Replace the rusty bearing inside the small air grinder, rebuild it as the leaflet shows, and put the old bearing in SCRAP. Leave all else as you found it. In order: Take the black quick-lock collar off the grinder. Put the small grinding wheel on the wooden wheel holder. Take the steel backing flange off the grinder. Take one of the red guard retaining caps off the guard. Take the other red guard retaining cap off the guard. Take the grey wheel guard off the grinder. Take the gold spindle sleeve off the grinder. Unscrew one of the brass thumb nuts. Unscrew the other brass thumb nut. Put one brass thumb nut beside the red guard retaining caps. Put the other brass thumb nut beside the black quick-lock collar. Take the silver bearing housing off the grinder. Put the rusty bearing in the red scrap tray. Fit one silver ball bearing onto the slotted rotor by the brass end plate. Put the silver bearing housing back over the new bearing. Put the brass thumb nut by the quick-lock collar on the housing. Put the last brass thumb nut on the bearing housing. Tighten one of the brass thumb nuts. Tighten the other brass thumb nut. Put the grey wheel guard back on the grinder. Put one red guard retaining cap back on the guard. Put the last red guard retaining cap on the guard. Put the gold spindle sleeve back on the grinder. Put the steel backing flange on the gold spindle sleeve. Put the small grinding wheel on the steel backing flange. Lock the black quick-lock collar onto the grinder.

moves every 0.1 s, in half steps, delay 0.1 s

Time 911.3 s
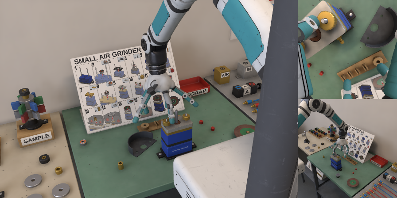C532 R502660487508598480464521591129t500421645i613463629m541556647r459556647l387463629e531530432

R466498507t500513501
R464498491t500511501
R466500475t500509501
R485500467t500501500
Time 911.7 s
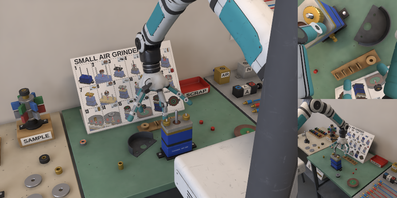C532 R496660487508598480464521591119t500436647i613463629m541556647r459556647l387463629e528532431

R500498468t500498500
R513498473t500495500
R522498478t500492500
R531498485t500490500
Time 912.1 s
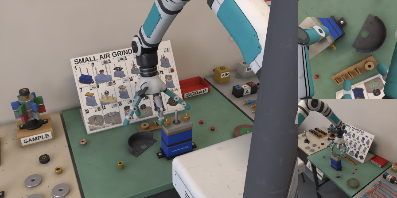C532 R496660481507598481466520592118t500438647i613463629m541556647r459556647l387463629e529528429

R536500494t500488500
R538498508t500492499
R530498520
R516498524t500501500
